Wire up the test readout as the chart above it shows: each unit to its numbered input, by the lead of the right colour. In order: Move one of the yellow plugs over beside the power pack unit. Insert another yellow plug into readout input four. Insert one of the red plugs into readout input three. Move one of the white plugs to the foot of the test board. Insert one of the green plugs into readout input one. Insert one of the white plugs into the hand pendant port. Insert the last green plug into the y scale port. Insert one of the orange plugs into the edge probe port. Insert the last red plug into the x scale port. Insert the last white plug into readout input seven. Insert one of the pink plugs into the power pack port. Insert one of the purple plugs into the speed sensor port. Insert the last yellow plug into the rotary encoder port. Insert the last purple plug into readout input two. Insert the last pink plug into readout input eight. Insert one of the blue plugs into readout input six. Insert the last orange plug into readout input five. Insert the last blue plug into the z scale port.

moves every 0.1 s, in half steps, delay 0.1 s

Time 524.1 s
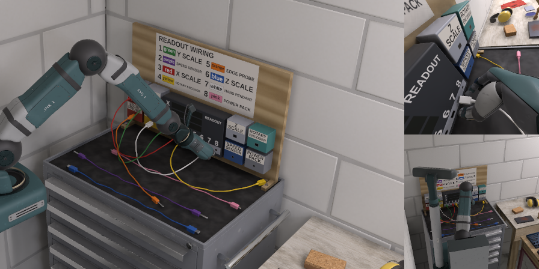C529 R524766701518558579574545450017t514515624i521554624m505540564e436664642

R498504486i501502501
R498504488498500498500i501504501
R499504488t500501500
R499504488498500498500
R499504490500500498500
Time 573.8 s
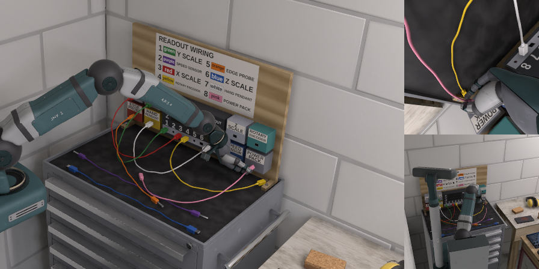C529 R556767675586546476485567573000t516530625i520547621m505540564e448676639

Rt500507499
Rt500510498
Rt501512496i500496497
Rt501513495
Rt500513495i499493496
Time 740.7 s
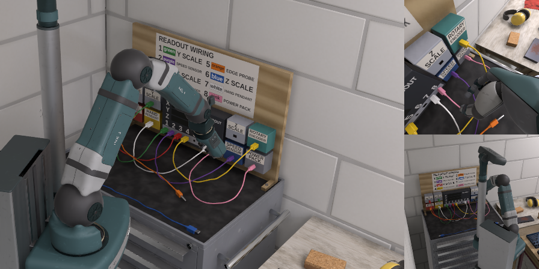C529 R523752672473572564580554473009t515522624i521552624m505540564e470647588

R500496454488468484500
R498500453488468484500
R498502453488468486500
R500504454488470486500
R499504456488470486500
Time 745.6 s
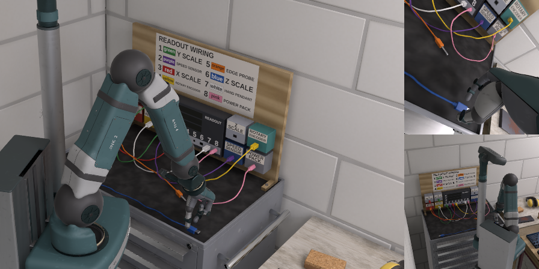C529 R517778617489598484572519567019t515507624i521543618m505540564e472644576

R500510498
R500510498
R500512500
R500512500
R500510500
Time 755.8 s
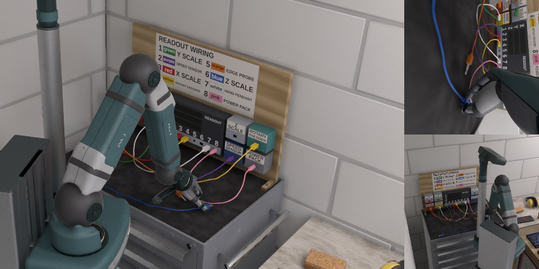C529 R521779644560580498497505600004t514525626i520548620m505540564e474652593

R496470498t507522494i500490494
R496462500
R496458503500498500500
R495458509
R492458513500496500500
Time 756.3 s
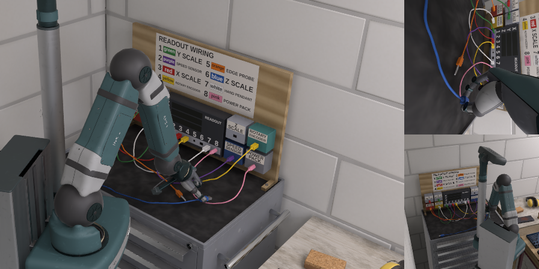C529 R520769646560580499496504600002t514527625i526548620m505540564e468646586

R492460519500496500500
R491464523500494500500
R489468525500494500500
R486470529500494500500
R486474531500494500500
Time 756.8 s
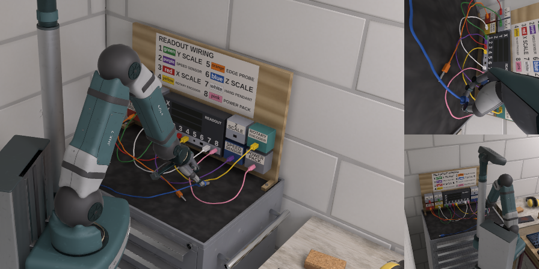C529 R517760652561580502490505599002t514527625i526549620m505540564e463642581

R486478534500494500500
R485482536500492500500
R483490538500492500500
R483496540502492500500
R483500542502492500500
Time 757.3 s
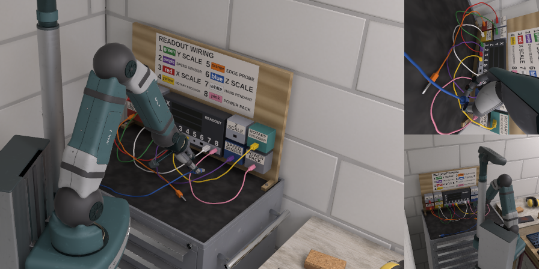C529 R514757661560579506484504599002t514527625i526549620m505540564e461643583

R483500542502492500500
R483500540502492498500
R483498540502492498500
R481498540502492498500
R483500540502492498500
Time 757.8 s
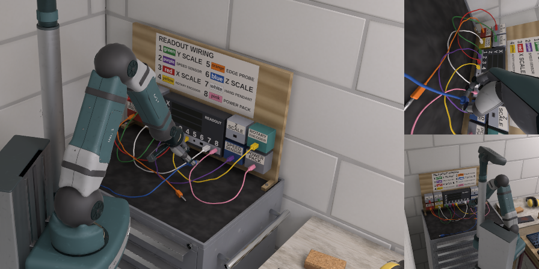C529 R509757674561579512476503597002t514528625i526549620m505540564e461645588

R483500540502492498500
R485500540504494499500
R487500541504494499500
R487500543502494498500
R489500543502494500500
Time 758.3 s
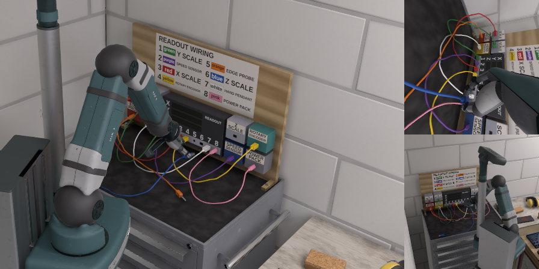C529 R506757684561577517471502596002t514528625i526549620m505540564e461648594

R491500543502494500500
R495502542
R497502542502496500500
R499508542500496500500
R501512540500496500500
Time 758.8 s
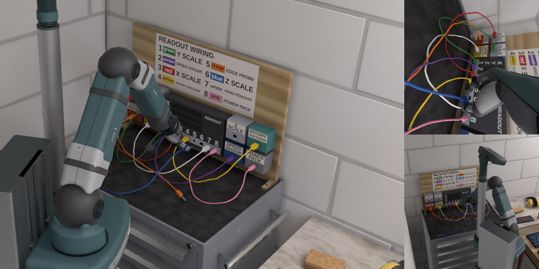C529 R505758697560577520467501595002t514528625i526549620m505540564e462652601

R503516541
R505518539
R510520535
R514520532
R517516524
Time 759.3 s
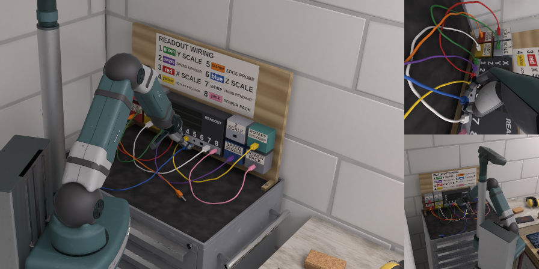C529 R507763706560577520467501594002t514528625i526549620m505540564e465660609

R514512516
R507506507
hold
R500500500
R500500500500500500500
hold
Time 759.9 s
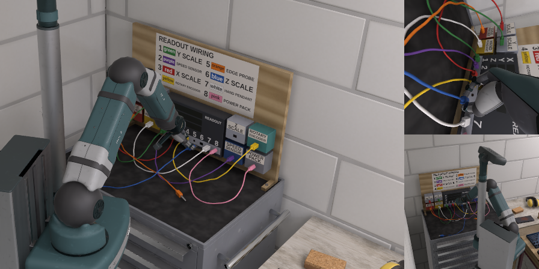C529 R509764708561577520467501594002t514528625i526549620m505540564e466662611

hold
R500500498502502500500
R500500498506502501500
R502498498508504501500
R502498496510504501500
R504498497512506501500
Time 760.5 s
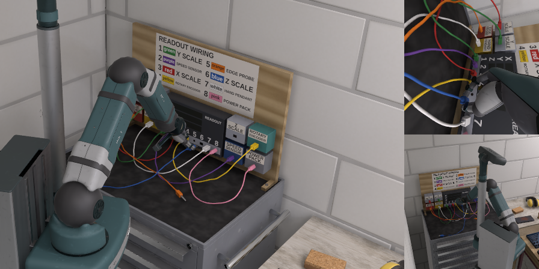C529 R510764708560576523470495595002t514528625i526549620m505540564e466662610

R504498499512506503500
R506500501510506503500
R506500501510504501500
R506500501510504501500
R506498501510504503500
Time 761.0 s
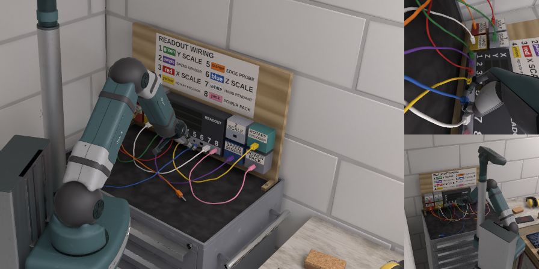C529 R511764708560575528475485596002t514528625i526549620m505540564e467662611

R506498503510504503500
R505500505508504501500
R505500505
hold
hold
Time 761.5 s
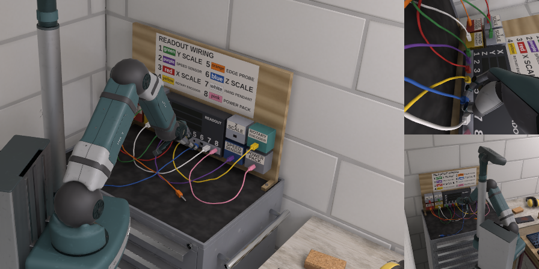C529 R512764709560575530477480595002t514528625i526549620m505540564e467663611

R500500500
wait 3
R500498500
R502498500
hold
R502500498
R502500500
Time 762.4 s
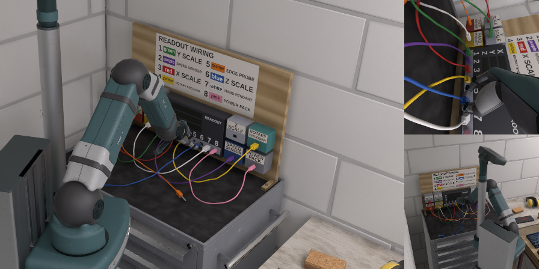C529 R513764710560575530477480595002t514528625i526549620m505540564e468663611

hold
R502498502
R504498502
R504500502
R502500502
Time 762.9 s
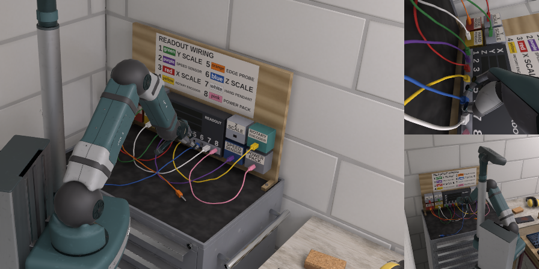C529 R514764710560575529478480595002t514528625i526549620m505540564e468664612

R502500502
hold
hold
hold
R502498502
hold
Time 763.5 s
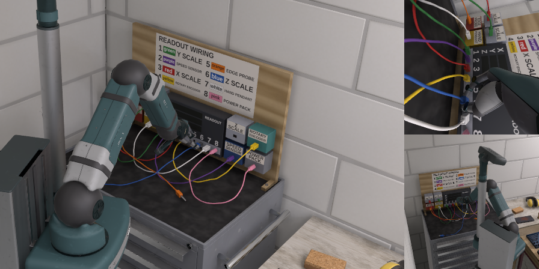C529 R514764711560574529478480595002t514527625i526549620m505540564e468664612

R504500502
hold
R504500502
hold
R504500500500500500500
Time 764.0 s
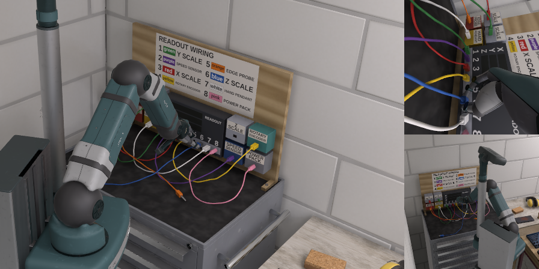C529 R514764711560575529478481596002t514527625i526549620m505540564e468664612

R506500501
hold
R506500501
hold
hold
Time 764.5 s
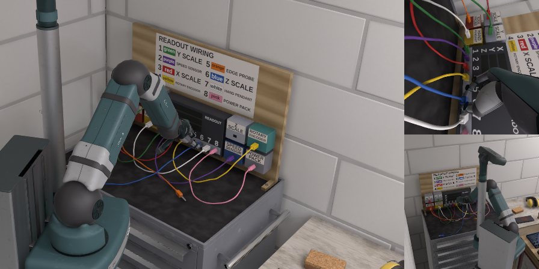C529 R515763711560575529478481596002t514528625i526548620m505540564e468664612

hold
hold
R506502501
R508502501
R508500499500502500500
R508500499
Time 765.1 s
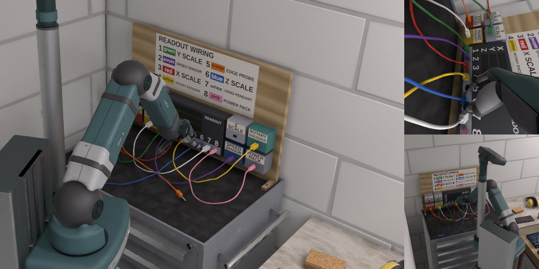C529 R515763711560575529478481596001t514528625i526549620m505540564e468664612

R510502499
R510502499
R510502499
R512502499
Rt502506499
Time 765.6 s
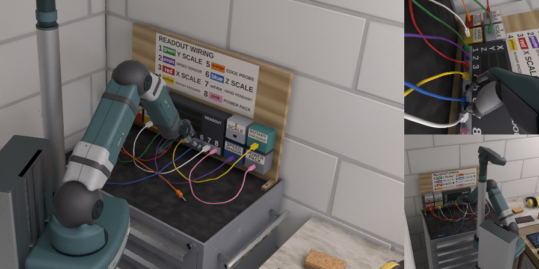C529 R516763710560575528479481596001t513528625i526549620m505540564e469664612

R512502501t504510499i495491495
Rt505512499
Rt508512499i495492496
Rt511515497
Rt512518495
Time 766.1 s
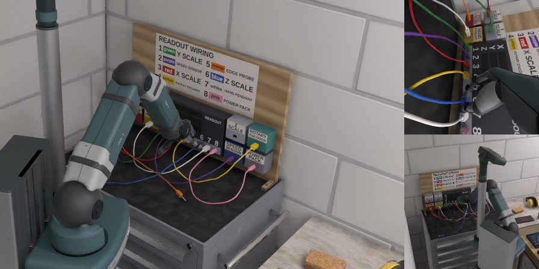C529 R516764710560575528479481596002t513527626i526549620m505540564e469664612

hold
hold
hold
R512500501
hold
R514500504
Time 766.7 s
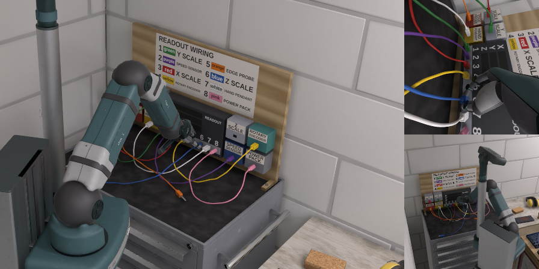C529 R516764711560575528479481596001t515529625i526551620m505540564e469664612

hold
R515502506
hold
hold
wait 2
R512500503
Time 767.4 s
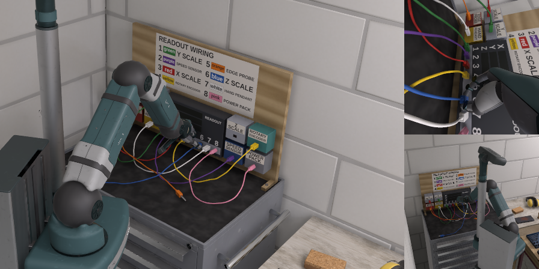C529 R516764711560575528479481596002t516528626i526550620m505540564e469665612

R510500503
R508502501
R504502500
R504502500
R502500498
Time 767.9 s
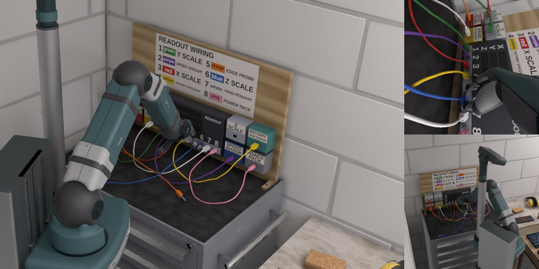C529 R516764711560575528479481596001t516529625i526551620m505540564e469665612

hold
hold
Rt498493499i502506502
Rt498492499i502511504
Rt499492499
Rt499492499i501510503
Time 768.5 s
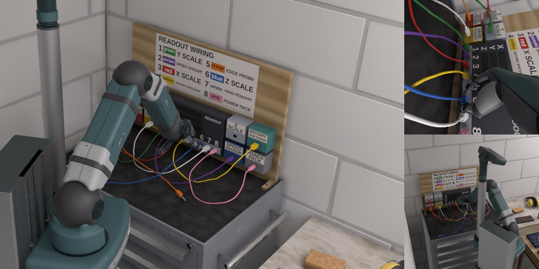C529 R516764711560575528479481596012t514523624i528560624m505540564e469664612

Ri498502501
Rt500495501i498499500
Rt500500501i499497499
Rt501505501i500498499
Rt500506501
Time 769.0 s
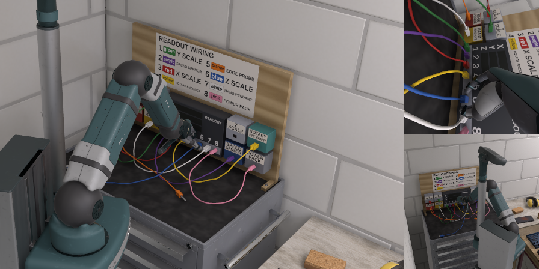C529 R516764711560575528479481596014t515521625i527561624m505540564e469664612

Rt499506501i500499500
Rt499502500i498499501
Rt500500499i497499501
hold
Rt500500499i497500500
